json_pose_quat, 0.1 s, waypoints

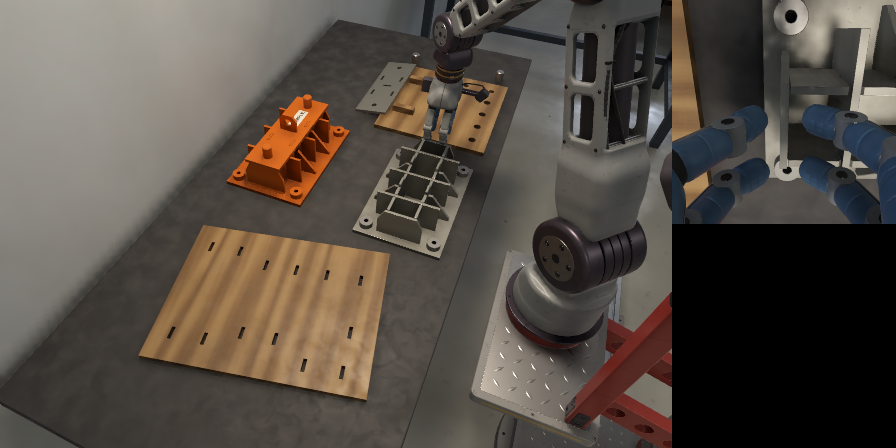R 618 -323 110, 0 0 -100, -3 100 0, 20, tips 19 -17 147, 18 19 146, -18 17 147, -18 -18 147. Base. Camera 468 618 840, 26 -60 -75, -92 -40 0
{"arm": {"position": [0.618, -0.323, 0.110], "rotation": [0.001, -0.016, 1.000, 0.000], "gripper": 0.020, "thumb": [0.019, -0.017, 0.147], "index": [0.018, 0.019, 0.146], "middle": [-0.018, 0.017, 0.147], "ring": [-0.018, -0.018, 0.147]}, "base": [0.000, 0.000, 0.000]}

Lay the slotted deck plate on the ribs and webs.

{"arm": {"position": [0.617, -0.323, 0.117], "rotation": [0.001, -0.015, 1.000, 0.000], "gripper": 0.019, "thumb": [0.019, -0.017, 0.146], "index": [0.018, 0.017, 0.147], "middle": [-0.018, 0.018, 0.147], "ring": [-0.018, -0.017, 0.147]}}
